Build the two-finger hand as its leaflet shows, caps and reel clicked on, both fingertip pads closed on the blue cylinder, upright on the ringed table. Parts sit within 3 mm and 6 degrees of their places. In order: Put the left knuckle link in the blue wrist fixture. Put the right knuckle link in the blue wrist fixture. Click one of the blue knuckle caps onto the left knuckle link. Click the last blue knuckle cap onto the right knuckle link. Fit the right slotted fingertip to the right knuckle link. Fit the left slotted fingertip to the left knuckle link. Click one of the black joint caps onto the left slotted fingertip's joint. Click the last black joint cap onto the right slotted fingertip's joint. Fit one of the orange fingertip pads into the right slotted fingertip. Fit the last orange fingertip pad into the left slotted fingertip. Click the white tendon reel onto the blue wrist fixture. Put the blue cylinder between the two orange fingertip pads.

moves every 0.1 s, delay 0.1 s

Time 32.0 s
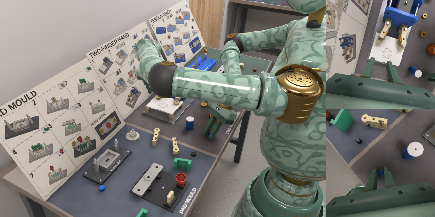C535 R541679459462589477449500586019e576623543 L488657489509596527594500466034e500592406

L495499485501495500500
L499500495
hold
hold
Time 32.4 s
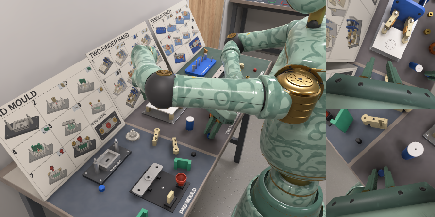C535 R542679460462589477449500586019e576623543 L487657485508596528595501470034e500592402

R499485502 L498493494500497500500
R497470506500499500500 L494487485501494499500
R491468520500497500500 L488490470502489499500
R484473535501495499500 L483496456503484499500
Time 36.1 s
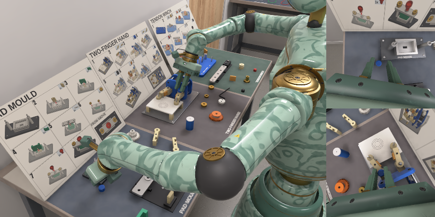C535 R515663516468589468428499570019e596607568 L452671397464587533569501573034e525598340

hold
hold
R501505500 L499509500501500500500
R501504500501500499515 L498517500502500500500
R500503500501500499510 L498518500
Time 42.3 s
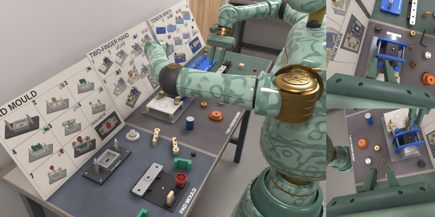C535 R555646538478589460413500549030e637597581 L505660524524586544588499453019e508603431

hold
L500499500
hold
R500500500500499500500
hold
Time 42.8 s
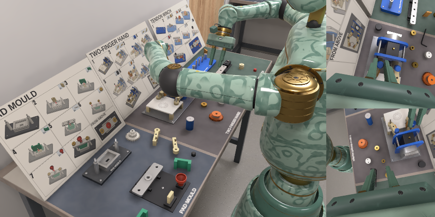C535 R555646538478589460413500549030e637597581 L504660524524586544588499453019e508603431

hold
L500499499500501500500
hold
hold
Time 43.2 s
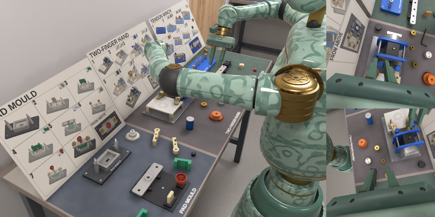C535 R555646538478589459412500548030e637597581 L504660524525586544588499452019e508603431

L501500500
L500503500
L499506500500500501500
L500507500
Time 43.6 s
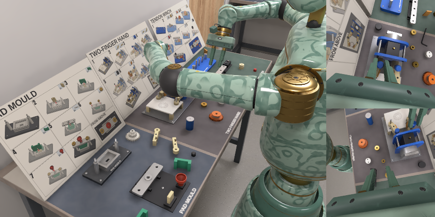C535 R555646538478589459412500548030e637597581 L504662524524587544588500452019e508604432

L500507500
L500507499
L501506499
L500506500
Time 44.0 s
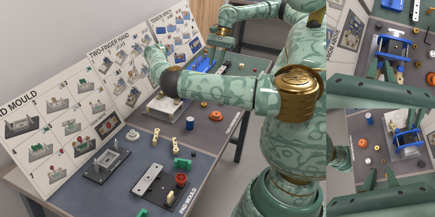C535 R555646538478589459412500548030e637597581 L504665524524587544588500452019e509605432

L500507500
L500508500
hold
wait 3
L500502500
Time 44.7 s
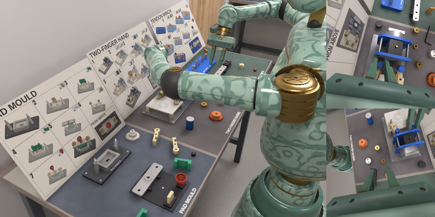C535 R555646538478589460412500548030e637597581 L504665524524586544588500452019e509606432

L500503500499500500514
R500499500 L500503500499500500510
hold
L501500500
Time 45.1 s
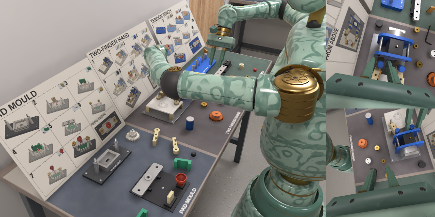C535 R555646538478589459412500548030e637597581 L504666524524587543588499452029e509606433

L501497499
L500487496
L499478491500499500500
L496483476500496500500
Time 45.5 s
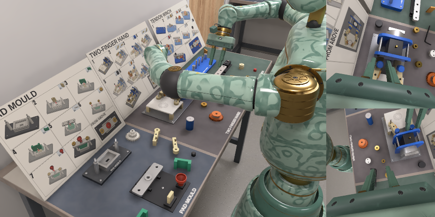C535 R555646538478589459412500548030e637597581 L504661523524587543588500453029e507603430

L493494460500494500500
L491500452500493500500
L491502450500492500500
L492502450500492499500
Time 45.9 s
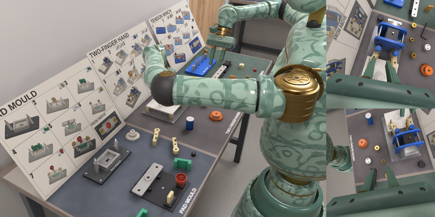C535 R555646538478589459412500548030e637597581 L501660506519587546592500461029e501601409

L492502450499493499500
L491502450499493500500
L491502450500493500500
L491502450500493499500
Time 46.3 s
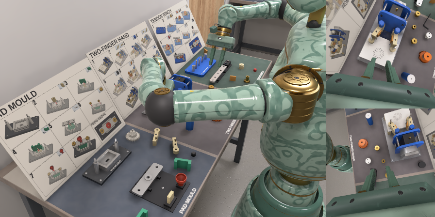C535 R555646538478589459412500548030e637597581 L497660485513587548596501472029e501600386

L492502450499492499500
L492502452499493500500
L493504457499493500500
L495512468
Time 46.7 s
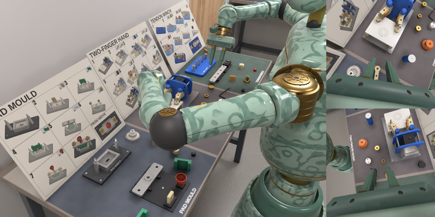C535 R555645538478589459412500548030e637597581 L494661462507587549599500485029e506600367

L497519481499498499500
L498520492
L500517498
L500510500
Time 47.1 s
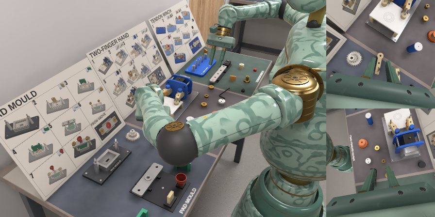C535 R555646538478589459412500548030e637597581 L493669457507587548599499486029e508603364

L500505500
hold
hold
hold
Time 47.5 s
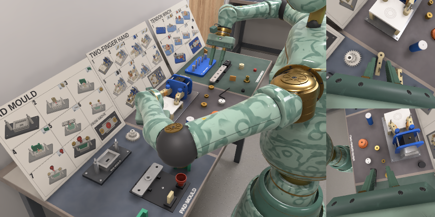C535 R555646538478589459412500548030e637597581 L493671457507587548599499486029e508604364

L501508499501500501500
L501517499
L500518499501499500500e499505504
L500514500
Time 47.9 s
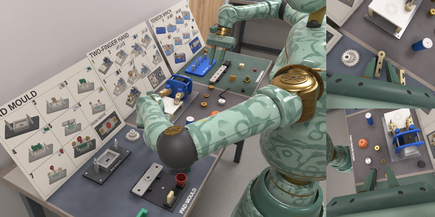C535 R555646538478589460412500548030e637597581 L493677456506587549599500487029e508606365

L500510500
L501507499
hold
L500500500
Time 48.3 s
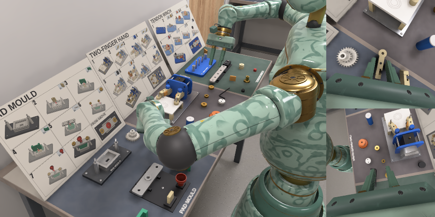C535 R555646538478589460412500548030e637597581 L493680456506587549599500487029e508607365

L500499500500500500471
hold
hold
hold
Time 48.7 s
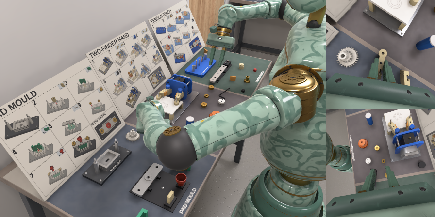C535 R555646538478589459412500548030e637597581 L493680456506587549599500487013e508607365

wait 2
L500487504
L500475510500501500500
L500474526500503500500
L500477541500505500500
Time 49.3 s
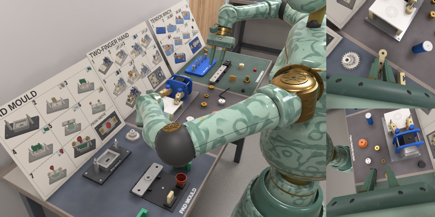C535 R555645538478589460412500548030e637597581 L492672462507587550599500485013e506604369

L499479548500506500500
L499479549500506500500
L500479548501506501500
L500479549501506501500
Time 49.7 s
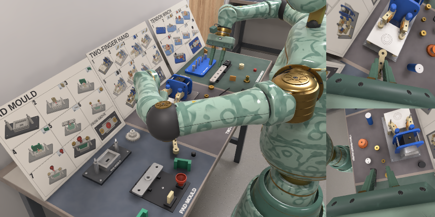C535 R555646538478589460412500548030e637597581 L492662486513587548597500475013e501602388

L499480548500506500500
L499483544500505500500
L500494534501504500500
L500505523501503501500
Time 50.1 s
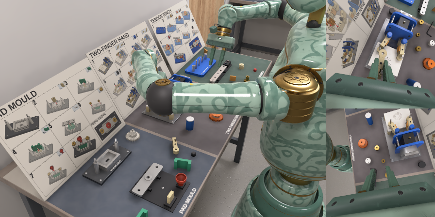C535 R555646538478589460412500548030e637597581 L491657503517586547595499468013e501600408

L499512511
L500515503
L500511499
L500505499
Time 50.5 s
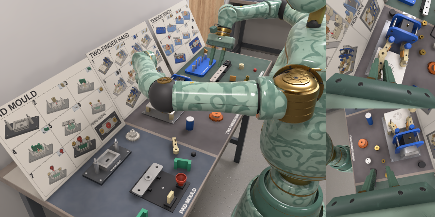C535 R555646538478589460412500548030e637597581 L491662506517586548594500467013e502603412

L500502499
hold
hold
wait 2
L501501500
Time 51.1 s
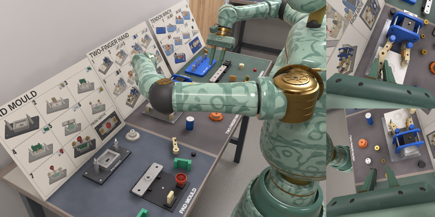C535 R555646538478589459412500548030e637597581 L491663505517586548594500467013e502604412

L502503500500500499500
L502504500
L501505500
L500506500
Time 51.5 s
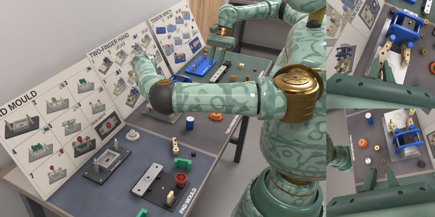C535 R555646538478589459412500548030e637597581 L491665506517586547594499467013e502605412

L500506499
L501506499
L501507500
L500507500
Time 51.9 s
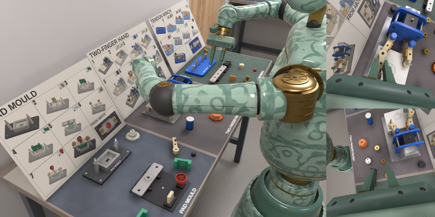C535 R555646538478589459412500548030e637597581 L491668505517586547594499467013e502607412

L500506500
L500506500
L500506499
L501506499
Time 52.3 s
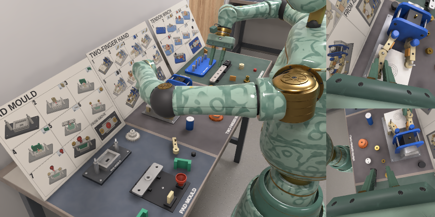C535 R555645538478589460412500548030e637597581 L491670506517586548594500467013e503608413

hold
hold
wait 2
L500501499
L501502499499500499514
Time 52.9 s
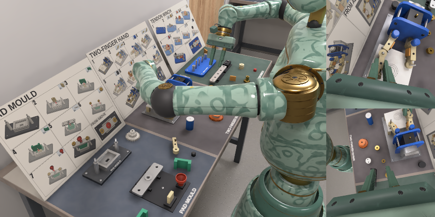C535 R555646538478589459412500548030e637597581 L491671506517586547594500467013e503608413

L501502499500500500510
L501501500500500500500
hold
L500497499
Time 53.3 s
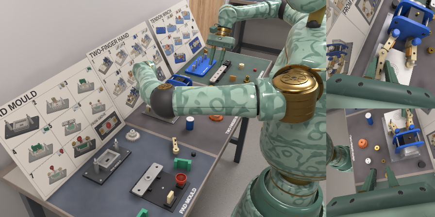C535 R555645538478589459412500548030e637597581 L491671506517587547594499467023e503608413

L500486499
L501476497500499500505
L505477483500497500500
L510484467499494500500
